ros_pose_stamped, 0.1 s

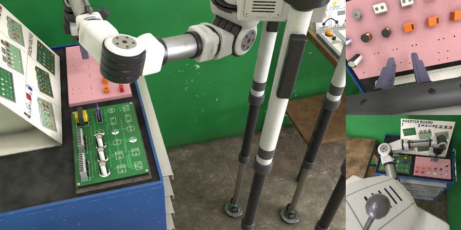R 695 -53 1048, 0 0 -100, -32 95 0, 31. Base. Camera 308 914 1732, 8 -71 -70, -100 -10 -2
pose: {position: {x: 0.6950, y: -0.0529, z: 1.0478}, orientation: {x: -0.163, y: 0.987, z: 0.002, w: 0.001}}
gripper: {position: 0.0306}
base: {forward: 0.0000, left: 0.0000, turn_left: 0.000}

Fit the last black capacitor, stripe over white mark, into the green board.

pose: {position: {x: 0.7088, y: -0.0893, z: 1.0468}, orientation: {x: -0.163, y: 0.987, z: 0.001, w: 0.002}}
base: {forward: -0.0001, left: 0.0001, turn_left: 0.000}
